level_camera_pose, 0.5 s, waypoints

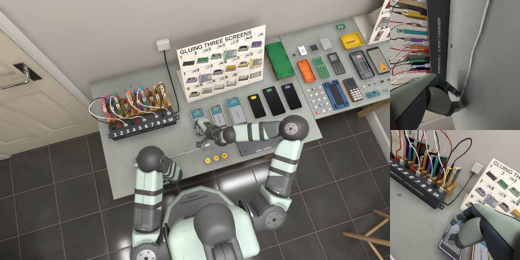R 34 1157 314, -33 94 -9, -28 0 96, 12, tips 13 22 105, 13 56 106, 5 37 62, -8 34 55. L -239 1242 168, -57 81 -17, 32 3 -95, 3, tips 11 -28 105, 13 -52 105, 6 -37 54, -8 -34 49. Base. Camera 1253, 2 96 26, 100 -2 0
R508789328467594491472500596012t500500500i500500500m500500500r500500500 L440810292443581483532503405003t500500500i500500500m500500500r500500500 B500500500

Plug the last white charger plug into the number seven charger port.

R508789329467594491472500596011t500500499i500500499m501500500 L441802293443581484531503405000t503490497i501510497m500500499r500498498 B500501500
